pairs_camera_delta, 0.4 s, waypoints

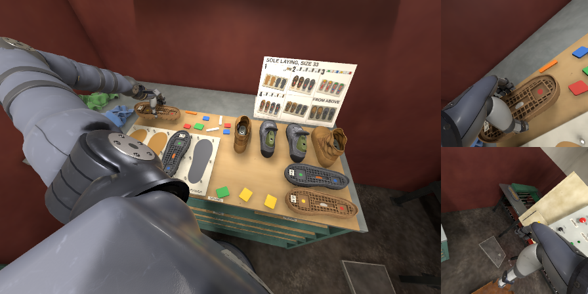R 561 250 160, 0 60 80, 94 -28 20, 96, tips 15 -12 123, 21 106 124, 4 106 125, -13 107 122, -28 104 102. L -309 -191 828, 0 60 80, -22 78 -58, 73, tips 16 -2 125, 21 -89 125, 4 -91 125, -13 -94 122, -28 -85 109. Base. Head 45 53. Camera 641, 0 -60 -80

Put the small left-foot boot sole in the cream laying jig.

R: position x=+0 y=-1 z=+0 rotation rx=-0.3 ry=+0.0 rz=-0.2 thumb thumb_x=+0 thumb_y=+0 thumb_z=+0 | L: position x=+0 y=-4 z=-4 rotation rx=-0.1 ry=+0.0 rz=+0.0 grip=-14 thumb thumb_x=-1 thumb_y=-37 thumb_z=-5 index index_x=+0 index_y=+21 index_z=-1 middle middle_x=+0 middle_y=+12 middle_z=-1 ring ring_x=+0 ring_y=+5 ring_z=+0 little little_x=+0 little_y=+0 little_z=+0 | base forward=+0 left=+0 turn_left=+0.0
